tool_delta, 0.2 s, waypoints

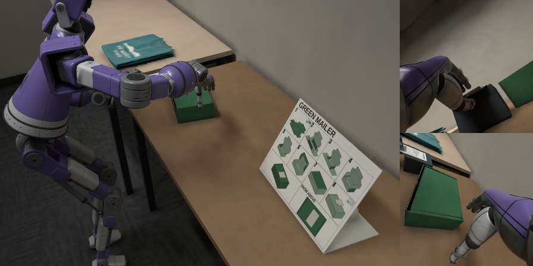R -44 889 1534, 3 99 14, 25 -14 96, 96, tips 15 -11 123, 21 104 124, 4 105 125, -12 105 122. L -332 962 1838, 87 31 40, -28 95 -13, 23, tips 15 -27 124, 21 -65 126, 4 -65 126, -12 -66 122. Base. Camera 1818, -4 57 82, 100 7 0

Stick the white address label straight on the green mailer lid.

R500500500t499500500m499500500r500500500 L499497505500500500493t500493499i500504499m500502499r500501500 B500500500
